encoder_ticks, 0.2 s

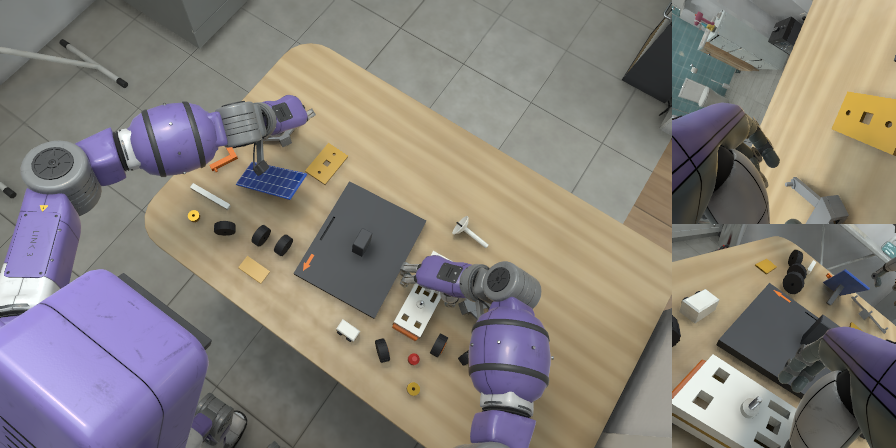R joints 97 38 -79 62 114 -73 -79, 563 -171 52, -1 0 -100, -9 100 0, 77, tips 15 0 125, 24 93 126, 7 93 126, -10 40 63. L joints 105 44 -90 77 52 -49 16, 678 265 90, 16 35 -92, -91 42 0, 33, tips 15 -14 111, 15 -81 113, 6 -43 74, -10 -40 66. Torso joints 429. Base. Camera 271 -150 1058, 28 19 -94, 58 -82 0
3153,2479,1147,2754,3347,1218,1144,77,15,0,125,24,93,126,7,93,126,-10,40,63,3243,2547,1023,2927,2641,1492,2228,33,15,-14,111,15,-81,113,6,-43,74,-10,-40,66,429,0,0,2048

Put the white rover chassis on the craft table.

3199,2498,1154,2792,3355,1183,1191,93,15,-9,124,24,101,126,7,103,126,-10,40,66,3302,2559,1021,2951,2691,1446,2204,54,15,3,124,15,-97,125,6,-43,73,-10,-40,65,430,0,0,2048
